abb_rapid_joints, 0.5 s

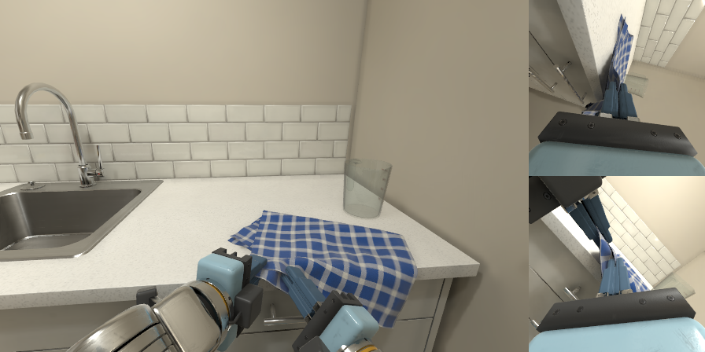R joints -46 38 47 108 -35 -29 128, 52 391 940, -34 93 14, 54 7 84, 2. L joints -7 -84 23 125 -63 92 -53, -7 403 955, 46 84 -27, 13 24 96, 6. Torso joints 252. Camera -22 95 1201, 9 95 -29, 100 -9 0
T_ROB_R: MoveAbsJ [-45.9,38.1,46.7,107.9,-34.8,-29.4,127.9], vmax, fine, tool0;
T_ROB_R: g_MoveTo 1.9;
T_ROB_L: MoveAbsJ [-7.1,-83.9,22.7,125.5,-62.9,92.3,-53.0], vmax, fine, tool0;
T_ROB_L: g_MoveTo 6.3;
Set_torso [251.6];

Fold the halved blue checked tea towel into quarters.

T_ROB_R: MoveAbsJ [-45.8,37.8,46.8,108.2,-35.0,-29.1,127.8], vmax, fine, tool0;
T_ROB_R: g_MoveTo 0.0;
T_ROB_L: g_MoveTo 2.8;
